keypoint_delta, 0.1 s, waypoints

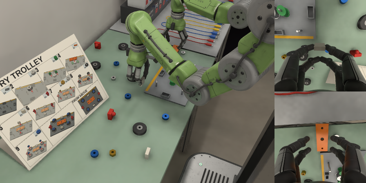R 191 734 1122, 0 100 0, 88 0 -47, 56, tips 18 -36 147, 18 36 147, -18 36 146, -18 -36 147. L 6 691 795, 0 100 0, -44 0 -90, 24, tips 18 18 147, 18 -22 147, -18 -6 142, -18 6 142. Base. Camera 785, 0 69 72, 100 0 0

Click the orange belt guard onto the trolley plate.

R505510495500500500500500500t500501500i500499500m500500500r500500500 L501499500507501513493501487t500482492i500525490m500508496r500491496 B500500500
